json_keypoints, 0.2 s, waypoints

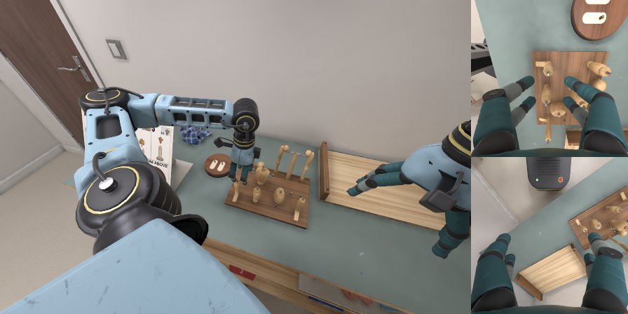R 411 7 325, 0 0 -100, 0 100 0, 112, tips 19 -66 131, 19 66 131, -19 66 131, -19 -66 131. L 352 342 146, -1 0 -100, 84 54 0, 43, tips 19 29 131, 19 -30 131, -19 -30 131, -19 31 132. Base. Head 52 46. Camera 103 65 607, 43 55 -72, 78 -62 0
{"right": {"points": [411.4, 6.9, 445.1, 411.3, -59.3, 325.2, 411.3, 72.4, 324.9], "thumb": [18.6, -65.8, 131.2], "index": [18.6, 65.7, 131.2], "middle": [-18.6, 65.7, 131.2], "ring": [-18.6, -65.7, 131.2]}, "left": {"points": [352.9, 342.3, 266.0, 378.9, 359.5, 145.8, 325.4, 325.4, 146.1], "thumb": [18.6, 29.5, 130.7], "index": [18.6, -30.2, 130.9], "middle": [-18.6, -30.2, 130.9], "ring": [-18.6, 30.5, 131.5]}, "base": [0.0, 0.0, 0.000], "head": [0.900, 0.798]}

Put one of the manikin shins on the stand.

{"left": {"points": [351.5, 338.8, 232.2, 377.8, 356.0, 112.1, 323.9, 321.7, 112.3], "thumb": [18.6, 29.7, 130.7], "index": [18.6, -30.8, 130.9], "middle": [-18.6, -30.7, 130.9], "ring": [-18.6, 30.8, 130.9]}, "base": [0.0, 0.2, 0.000], "head": [0.899, 0.798]}
